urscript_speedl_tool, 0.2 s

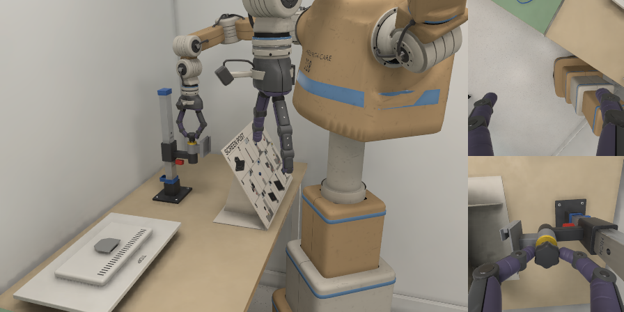R -163 430 1342, -3 100 2, -91 -4 41, 28, tips 0 -21 145, 0 23 146. L 55 222 611, 0 100 0, -25 0 97, 126, tips 0 75 146, 0 -74 147. Base. Camera 1447, -1 36 93, 100 3 0

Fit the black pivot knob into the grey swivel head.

speedl(in_tool([0.000, 0.005, -0.005, 0.00, 0.00, 0.00]), a=5) # right
rq_move(183) # right
set_thumb([0.000, -0.026, 0.002]) # right
set_index([0.000, 0.022, 0.002]) # right
speedl(in_tool([0.000, 0.000, 0.000, 0.00, 0.00, 0.00]), a=5) # left
rq_move(0) # left
set_thumb([0.000, 0.000, 0.000]) # left
set_index([0.000, 0.000, 0.000]) # left
set_base([0.000, 0.000, 0.00])
